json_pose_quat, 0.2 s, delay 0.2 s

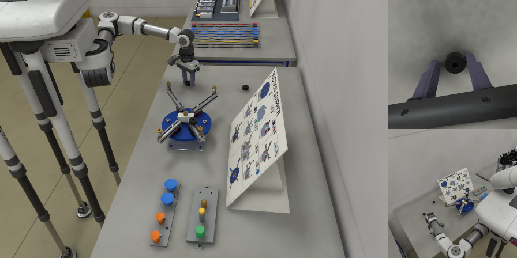R 566 273 20, 0 0 -100, -71 71 0, 42. Base. Camera 661 -1060 820, -5 77 -63, 100 2 -5
{"arm": {"position": [0.566, 0.273, 0.020], "rotation": [0.002, 0.383, -0.924, -0.001], "gripper": 0.042}, "base": [0.000, 0.000, 0.000]}

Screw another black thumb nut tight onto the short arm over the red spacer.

{"arm": {"position": [0.564, 0.274, 0.019], "rotation": [0.001, 0.383, -0.924, -0.001], "gripper": 0.049}}
